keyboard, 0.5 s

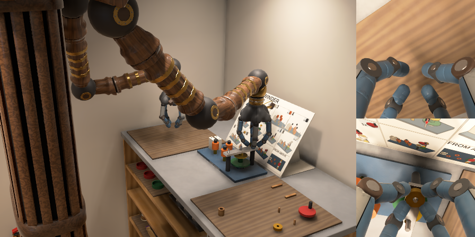R 316 708 1526, 0 100 0, -10 0 -99, 28, tips 0 -24 179, 24 1 178, -1 23 179, -23 -3 179. L -31 718 1786, 0 100 0, -75 0 -66, 33, tips 0 26 178, 27 0 179, 0 -26 178, -27 0 179. Base. Camera 826, 0 36 93, 100 1 0

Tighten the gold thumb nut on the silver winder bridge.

R> a1 r3 q17 z15 thumb 0 -7 1 index 7 -1 1 middle 0 8 0 ring -8 2 0
